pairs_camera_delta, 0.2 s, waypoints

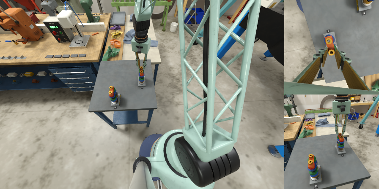R -7 -251 846, 0 51 86, -95 -27 16, 32. Camera 793, 0 -51 -86

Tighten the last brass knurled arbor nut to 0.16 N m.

position x=+0 y=-1 z=+1 rotation rx=+0.0 ry=+0.2 rz=+0.3 grip=-31
